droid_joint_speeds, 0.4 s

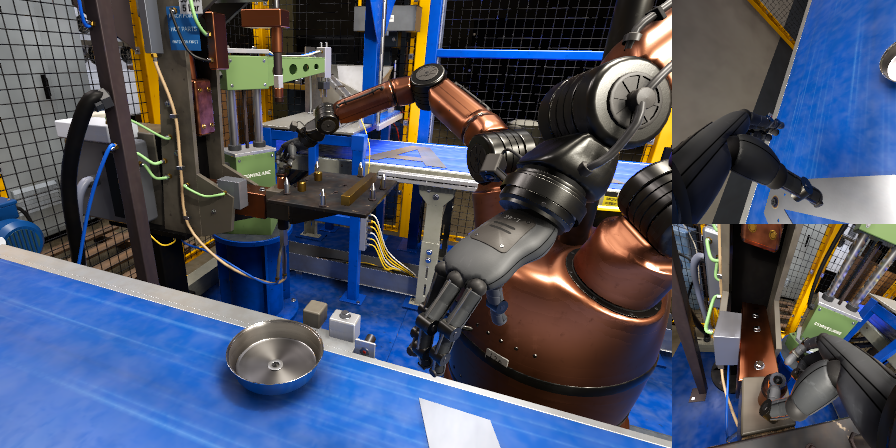R joints 101 45 67 83 -90 27 85, 384 -721 138, 48 8 -87, 17 -99 0, 21, tips 14 16 90, 14 62 92, 5 37 62, -8 34 55. L joints -17 8 -22 115 -42 21 31, 499 256 239, 0 0 -100, -99 -12 0, 81, tips 13 10 103, 18 -89 104, 3 -89 105, -11 -90 102. Torso joints 9. Camera 724 482 463, -37 -84 -38, -92 40 2

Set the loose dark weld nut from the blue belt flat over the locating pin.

[-0.06, -0.28, 0.11, 0.05, 0.45, 0.61, -0.39, 0.74, 0.000, 0.000, 0.000, 0.000, 0.000, 0.000, 0.000, 0.000, 0.000, 0.000, 0.000, 0.000, 0.00, 0.00, 0.00, 0.00, -0.01, 0.00, 0.01, 0.00, 0.000, 0.000, 0.000, 0.000, 0.000, 0.000, 0.000, 0.000, 0.000, 0.000, 0.000, 0.000, 0.001]
